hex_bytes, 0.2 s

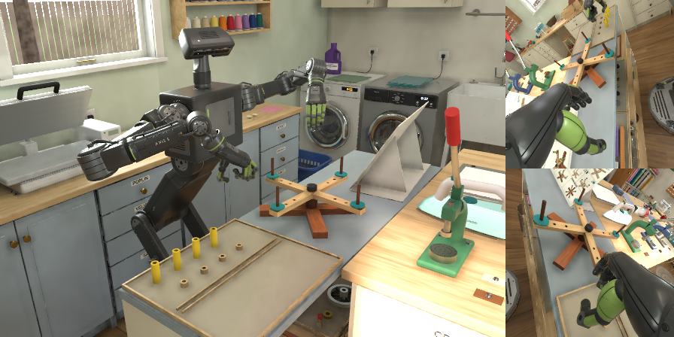R -55 516 1207, -2 100 7, 99 1 12, 31, tips 16 15 107, 16 79 107, 6 44 74, -10 41 66, -21 39 60. L 220 457 1671, -1 100 0, 12 0 99, 72, tips 15 -3 124, 21 -90 125, 4 -90 126, -12 -91 121, -28 -93 108. Base. Camera 663, -1 36 93, 100 2 0

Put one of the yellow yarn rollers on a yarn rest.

6937038367F37B486AAD88008008008008008008008008008008008008008008008057FE7FE800800800404800800800800800800800800800800800800800800800800800800
